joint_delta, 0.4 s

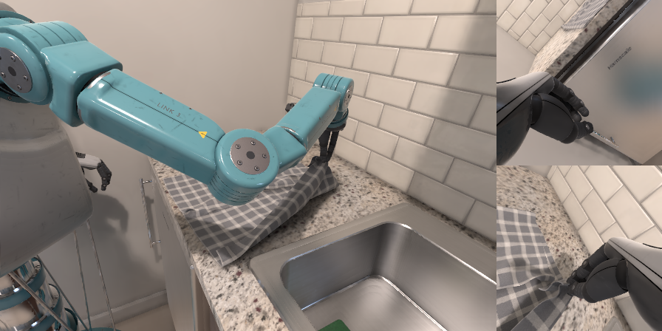R joints 11 61 21 81 59 -71 -5, 448 -631 1026, 4 -1 -100, 97 -23 4, 0, tips 14 40 125, 22 49 125, 5 44 123. L joints 1 27 -45 126 12 -56 6, 308 31 855, 12 -13 -98, -66 73 -18, 10, tips 15 -34 124, 21 -59 125, 4 -60 125. Torso joints 370. Camera -243 -619 1324, 85 25 -46, 30 -95 5

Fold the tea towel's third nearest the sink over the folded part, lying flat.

R536495454540446491600500t505531484i496479490m500495497 L500500500500500500500501t500500500i500500500m500500500
